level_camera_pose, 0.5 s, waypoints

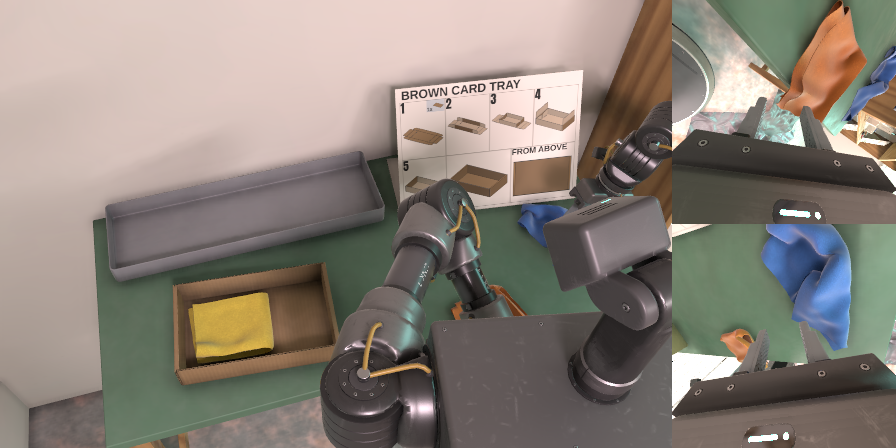R 475 1091 830, -34 94 -6, 91 34 25, 43. L 280 1186 575, 39 79 47, 51 -61 61, 48. Base. Camera 1203, -2 79 61, 100 2 0
R619773457466594494591534525043 L570796394539579547551439561048 B500500500

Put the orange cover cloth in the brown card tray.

R619773458466594494591534525043 L573799397539579547551439561080
